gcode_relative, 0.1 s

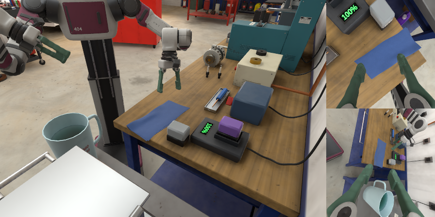R 407 -63 1198, -2 77 -63, 68 48 56, 40. L 428 329 1034, 27 -4 -96, 32 -94 13, 80. Camera 1132 157 1453, -79 16 -59, 20 98 0

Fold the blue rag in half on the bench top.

T2 G91 G1 X-1.1 Y-10.0 Z-12.1 A-1.4 B1.9 C3.9 S80.5
